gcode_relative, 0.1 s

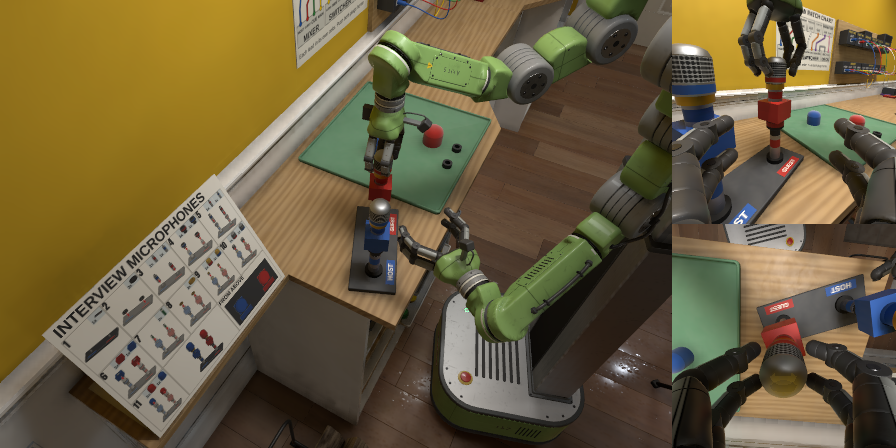R 486 21 228, 0 0 -100, 18 98 0, 42, tips 18 -29 146, 18 29 146, -18 29 146, -18 -30 146. L 373 136 159, 61 -79 0, -79 -61 0, 97, tips 18 56 147, 18 -57 147, -18 -56 147, -18 56 147. Base. Camera 435 830 946, 12 -64 -76, -98 -20 0

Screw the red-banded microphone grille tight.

T1 G91 G1 X0.0 Y0.0 Z0.0 A0.0 B0.0 C10.9 S42.0
T2 G91 G1 X0.0 Y0.0 Z0.0 A0.0 B0.0 C0.0 S96.8
